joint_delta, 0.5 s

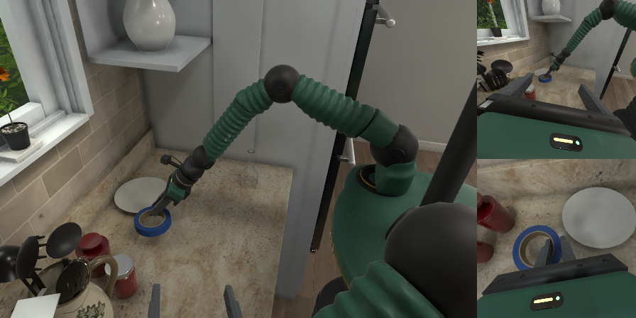R joints 13 62 9 85 137 5 26, 712 -235 64, 62 7 -78, 11 -99 -1, 20. L joints 43 40 7 108 64 87 19, 476 210 308, 30 -93 -21, -94 -25 -21, 110. Torso joints 805. Base. Camera 382 528 805, 7 -82 -56, -99 -11 3

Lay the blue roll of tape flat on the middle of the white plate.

R541605501266537362561480 L500500500501500500500500 B500500500
